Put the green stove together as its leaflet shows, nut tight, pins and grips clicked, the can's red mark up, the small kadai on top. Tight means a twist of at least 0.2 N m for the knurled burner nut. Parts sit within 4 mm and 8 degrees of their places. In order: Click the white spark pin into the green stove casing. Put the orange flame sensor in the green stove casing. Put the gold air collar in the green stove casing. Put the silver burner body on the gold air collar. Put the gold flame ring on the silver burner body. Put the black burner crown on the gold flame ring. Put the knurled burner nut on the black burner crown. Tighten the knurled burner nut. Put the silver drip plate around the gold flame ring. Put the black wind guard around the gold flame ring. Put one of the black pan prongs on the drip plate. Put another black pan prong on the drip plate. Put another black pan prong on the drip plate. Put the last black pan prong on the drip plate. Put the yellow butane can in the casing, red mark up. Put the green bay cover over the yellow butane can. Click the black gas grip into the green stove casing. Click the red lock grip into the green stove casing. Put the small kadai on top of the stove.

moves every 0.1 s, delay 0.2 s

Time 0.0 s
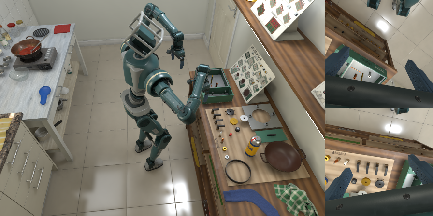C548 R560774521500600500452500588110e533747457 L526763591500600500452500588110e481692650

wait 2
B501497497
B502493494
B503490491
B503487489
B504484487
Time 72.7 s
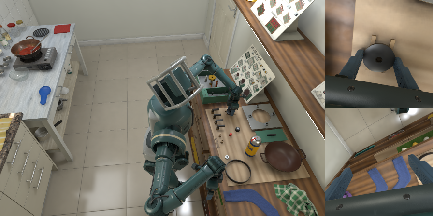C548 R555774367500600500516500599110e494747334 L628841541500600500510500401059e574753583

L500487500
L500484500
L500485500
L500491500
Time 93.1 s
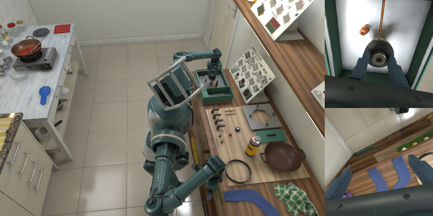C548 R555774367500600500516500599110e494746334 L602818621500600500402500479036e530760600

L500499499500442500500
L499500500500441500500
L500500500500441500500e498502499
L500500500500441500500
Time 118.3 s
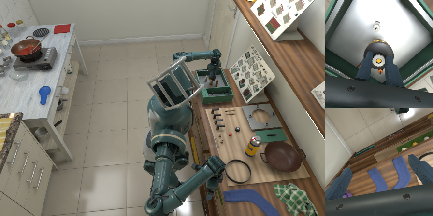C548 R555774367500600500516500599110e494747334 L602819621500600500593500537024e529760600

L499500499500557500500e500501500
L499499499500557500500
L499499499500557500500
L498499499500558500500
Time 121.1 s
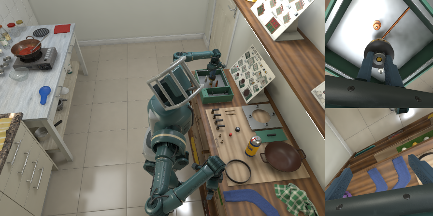C548 R555774368500600500516500599110e494747334 L601819621501600500416500445022e529759600

L500498498500516500500
L500498498500529500500
L499498498500524500500
L499498499500511500500
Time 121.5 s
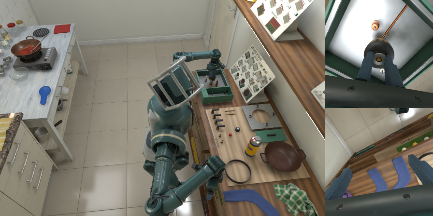C548 R555774368500600500516500599110e494747334 L602819621501600500408501462023e529759600

hold
hold
L499499499500501501515
L499499499500501501513
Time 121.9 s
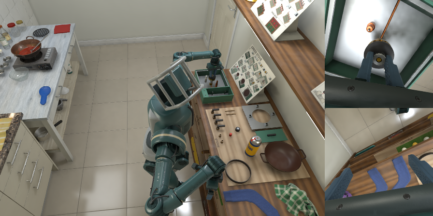C548 R555774368500600500516500599110e494747334 L602819621501600500405501470023e529759600

hold
hold
hold
hold
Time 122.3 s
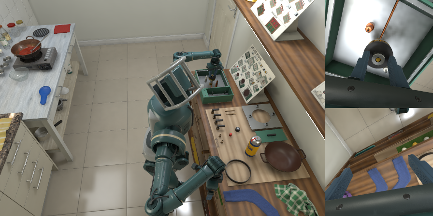C548 R555774367500600500516500599110e494747334 L601819621500600500404500470036e529759600

hold
hold
hold
hold
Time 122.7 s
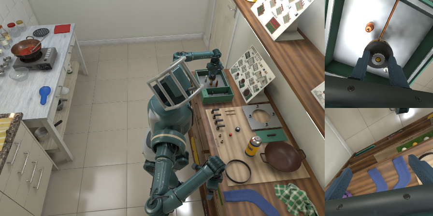C548 R555774367500600500516500599110e494747334 L601819621500600500404500471036e529759600

L500501501
hold
hold
hold
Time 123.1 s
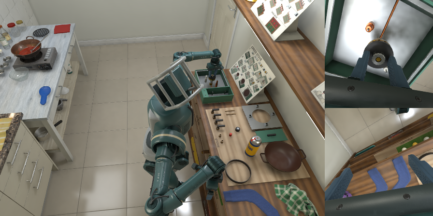C548 R555774367500600500516500599110e494747334 L601819621500600500404500471036e529759600

L500491500500500500505
L501481498500501500500
L508475488501503500500
L515476476501506500497
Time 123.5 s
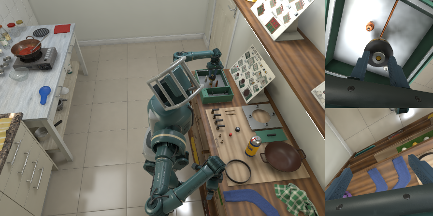C548 R555774367500600500516500599110e494747334 L601815621500600500404500471041e529759600

L524484464502508500500
L529493457503510501500
L532500453503511501500
L533504453503510501500
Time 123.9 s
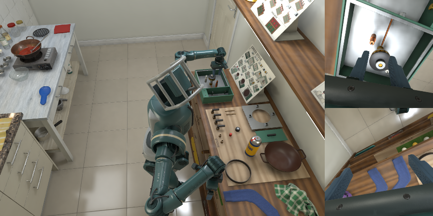C548 R555774367500600500516500599110e494747334 L610808607500600503402501482038e535756600

L532505452503509500500
L531505451503508500500e536487489
Re500500500 L530506450502507500500e538484485
L531506450502507500500e540486483
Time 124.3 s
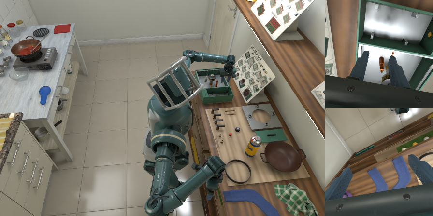C548 R555774367500600500516500599110e494746334 L623810587500600508400500495038e550751597

L531506450503505500500e541489479
L531507450503504500500
L530509451503503499500
L530511452503501499500
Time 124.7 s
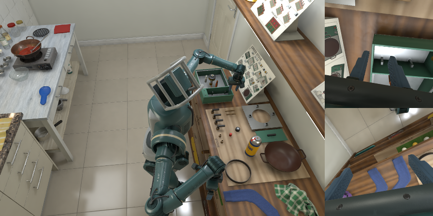C548 R555774367500600500516500599110e494747334 L636813566500599512400500503038e567746588

L530512452503499500500
L531512452502498500500
L531512454502496499500
L531512455503493499500
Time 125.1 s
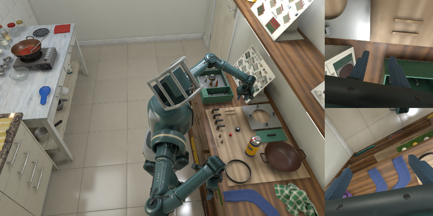C548 R555774367500600500516500599110e494747334 L648818546500599516400499502038e584746572

L528515458503492499500
L523519464502492500500
L513522478501494500500
L504520493
